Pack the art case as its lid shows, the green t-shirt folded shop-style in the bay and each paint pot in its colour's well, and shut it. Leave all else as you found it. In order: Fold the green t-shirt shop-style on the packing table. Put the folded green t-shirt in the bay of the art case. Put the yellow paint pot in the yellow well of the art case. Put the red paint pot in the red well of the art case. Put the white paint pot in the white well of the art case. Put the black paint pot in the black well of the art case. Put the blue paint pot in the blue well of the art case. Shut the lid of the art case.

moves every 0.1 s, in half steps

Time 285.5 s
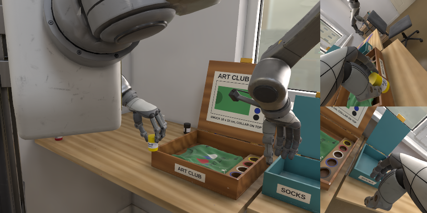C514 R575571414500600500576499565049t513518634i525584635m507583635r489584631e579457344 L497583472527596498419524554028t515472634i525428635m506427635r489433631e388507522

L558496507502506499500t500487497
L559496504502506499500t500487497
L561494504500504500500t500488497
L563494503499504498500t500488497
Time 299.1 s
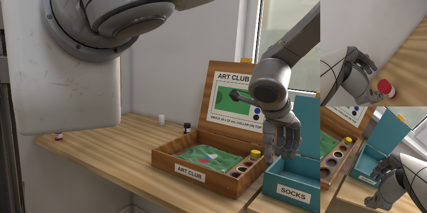C514 R575571414500600500576500565049t513518634i525584635m507583635r489584631e579457345 L386594551490597522539524411053t513484634i525414636m507414635r489414632e354541440

L512516499
L510524499
L506526498
L501526498
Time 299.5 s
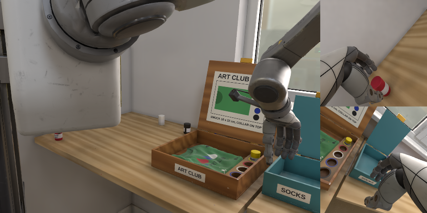C514 R575571414500600500576500565049t513518634i525584635m507583635r489584631e579457345 L388600551490597522539524411053t513484634i525414636m507414635r489414632e356545440

L499524498e506508500
L499518498
L498512499
L498506499
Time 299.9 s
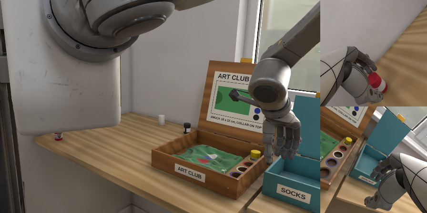C514 R575571414500600500576500565049t513518634i525584635m507583635r489584631e579456345 L388604551490597522539524411053t513484634i525414636m507414635r489414632e358547440

L499500498
hold
hold
L495496497t501495500i500504500m500503500r500504500
L493496498t501491500i500507500m500507500r500507500
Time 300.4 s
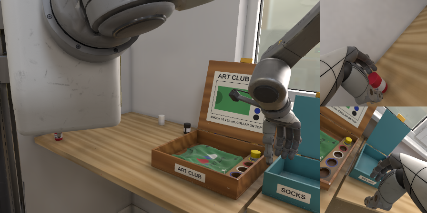C514 R575571414500600500576500565049t513518634i525584635m507583635r489584631e579457345 L388604551490597522539524411049t513482634i525416636m507416635r489416632e358547440

Lt502489500i500510500m500510500r500510500
L498498499t501494500m500511500r500505500
Lt501496500i500506500m500505500r500506500
Lt501497500i500505500m500504500r500505500
